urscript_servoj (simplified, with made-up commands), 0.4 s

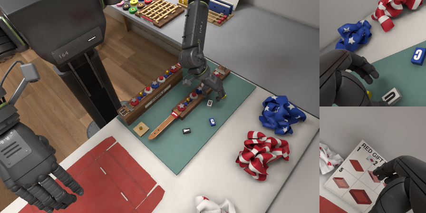R joints 128 48 -109 97 88 -72 49, 571 -221 401, 0 0 -100, 100 0 0, 81, tips 13 -10 103, 18 89 104, 3 89 105, -11 90 102, -24 88 86. L joints 91 56 -121 109 38 -62 102, 526 295 66, 0 0 -100, -89 -45 0, 36, tips 12 -15 105, 20 -64 105, 5 -64 106, -8 -34 55, -18 -33 49. Torso joints 739. Base. Camera 772 -135 723, -46 31 -83, 67 74 -9
right: servoj([2.2379, 0.8440, -1.9094, 1.6915, 1.5443, -1.2496, 0.8492])
right: rq_move(0)
right: set_thumb([0.013, -0.010, 0.103])
right: set_index([0.018, 0.089, 0.104])
right: set_middle([0.003, 0.089, 0.105])
right: set_ring([-0.011, 0.090, 0.102])
right: set_little([-0.024, 0.088, 0.086])
left: servoj([1.5948, 0.9855, -2.1183, 1.8989, 0.6581, -1.0879, 1.7860])
left: rq_move(140)
left: set_thumb([0.012, -0.015, 0.105])
left: set_index([0.020, -0.064, 0.105])
left: set_middle([0.005, -0.064, 0.106])
left: set_ring([-0.008, -0.034, 0.055])
left: set_little([-0.018, -0.033, 0.049])
set_torso([0.739])
set_base([0.000, 0.000, 0.0000])

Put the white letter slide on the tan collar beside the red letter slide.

right: servoj([2.2418, 0.8407, -1.9063, 1.6842, 1.5504, -1.2551, 0.8436])
left: servoj([1.5443, 0.9405, -2.1607, 1.8391, 0.5992, -1.0354, 1.8557])
left: rq_move(165)
left: set_thumb([0.012, -0.018, 0.105])
left: set_index([0.020, -0.061, 0.105])
left: set_middle([0.005, -0.061, 0.106])
left: set_ring([-0.008, -0.033, 0.055])
left: set_little([-0.018, -0.032, 0.050])
set_torso([0.736])
set_base([0.000, 0.000, 0.0001])
